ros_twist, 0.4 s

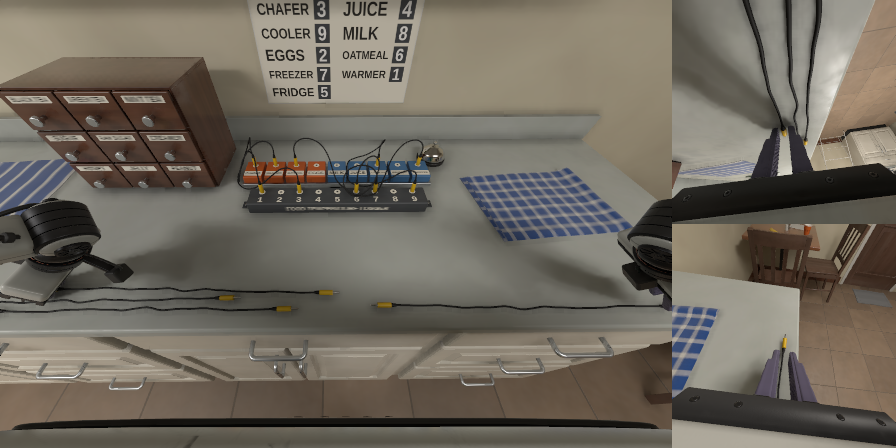R 316 -579 49, 0 -70 -71, -100 1 0, 17. L 352 554 17, 0 71 -70, -100 1 0, 17. Base. Head 0 50. Camera 147 0 449, 64 0 -77, 0 -100 0

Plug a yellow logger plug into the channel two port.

right_twist: {linear: {x: 0.000, y: 0.000, z: 0.000}, angular: {x: 0.00, y: 0.00, z: 0.00}}
right_gripper: {position: 0.017}
left_twist: {linear: {x: -0.001, y: 0.001, z: -0.002}, angular: {x: -0.01, y: 0.00, z: 0.00}}
left_gripper: {position: 0.000}
cmd_vel: {linear: {x: 0.000, y: 0.000}, angular: {z: 0.000}}
head: {pan: 0.00, tilt: 0.00}
